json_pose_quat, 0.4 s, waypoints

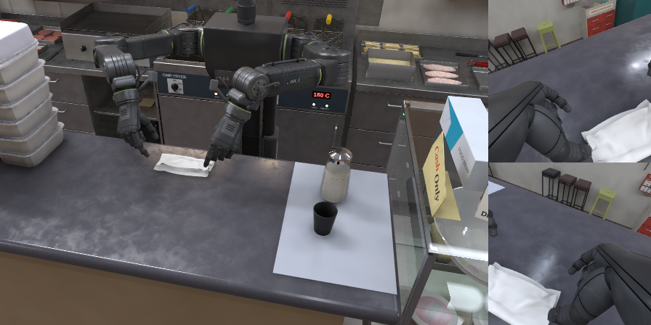R 647 -123 1284, -16 43 -89, 98 0 -18, 35, tips 13 7 104, 13 73 105, 6 37 63, -8 34 55, -18 33 50. L 653 36 1282, -16 -43 -89, -98 0 18, 34, tips 13 -8 104, 13 -72 105, 5 -36 62, -8 -34 55, -18 -33 50. Camera 1473 297 1900, -78 -17 -60, -21 98 1
{"right": {"position": [0.647, -0.123, 1.284], "rotation": [0.216, -0.700, -0.674, -0.093], "gripper": 0.035, "thumb": [0.013, 0.007, 0.104], "index": [0.013, 0.073, 0.105], "middle": [0.006, 0.037, 0.063], "ring": [-0.008, 0.034, 0.055], "little": [-0.018, 0.033, 0.050]}, "left": {"position": [0.653, 0.036, 1.282], "rotation": [0.218, 0.700, -0.673, 0.092], "gripper": 0.034, "thumb": [0.013, -0.008, 0.104], "index": [0.013, -0.072, 0.105], "middle": [0.005, -0.036, 0.062], "ring": [-0.008, -0.034, 0.055], "little": [-0.018, -0.033, 0.050]}}

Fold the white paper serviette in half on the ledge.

{"right": {"position": [0.633, -0.113, 1.271], "rotation": [0.242, -0.704, -0.666, -0.042], "gripper": 0.020, "thumb": [0.013, 0.016, 0.105], "index": [0.013, 0.061, 0.106], "little": [-0.017, 0.033, 0.050]}, "left": {"position": [0.632, 0.026, 1.271], "rotation": [0.243, 0.707, -0.663, 0.042], "gripper": 0.019, "thumb": [0.013, -0.018, 0.105], "index": [0.013, -0.060, 0.105], "ring": [-0.008, -0.033, 0.056], "little": [-0.017, -0.033, 0.050]}}
